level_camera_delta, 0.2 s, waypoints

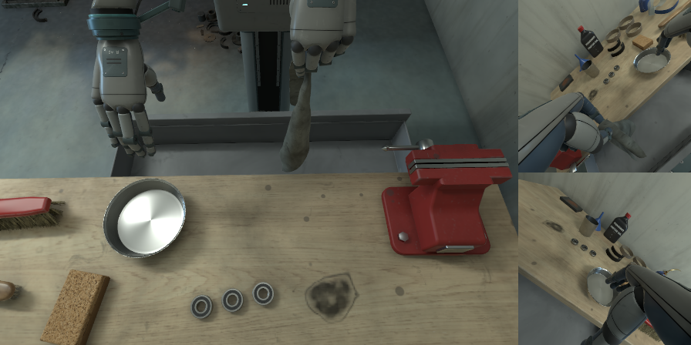R -193 393 288, 0 100 0, -3 0 -100, 93, tips 15 -10 122, 21 103 119, 4 105 123, -13 105 119, -28 101 98. L 52 316 334, 2 98 21, 8 -21 97, 0, tips 17 -48 120, 16 -61 122, 7 -34 71, -8 -29 64, -17 -31 56. Camera 1438, -3 90 43, 100 4 0

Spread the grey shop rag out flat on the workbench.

R500500500 Lt502481489i504518494m500501498r500500499l501500501
